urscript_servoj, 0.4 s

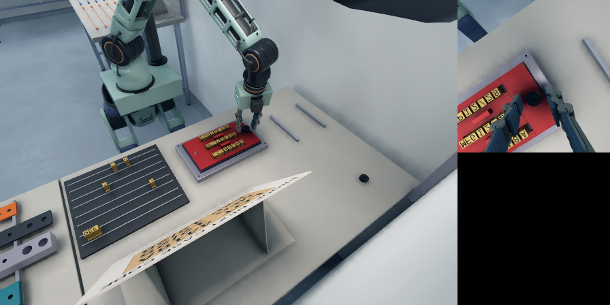R joints -37 33 -14 95 17 62 33, 447 245 58, -18 6 -98, 32 95 0, 42. Torso joints 312. Base. Camera 920 -140 618, -54 36 -76, 54 84 1
servoj([-0.6395, 0.5723, -0.2525, 1.6585, 0.3011, 1.0903, 0.5817])
rq_move(177)
set_torso([0.312])
set_base([0.000, 0.000, 0.0000])

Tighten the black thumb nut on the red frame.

servoj([-0.6362, 0.5258, -0.1388, 1.7065, 0.0861, 1.0017, -0.0292])
set_torso([0.313])
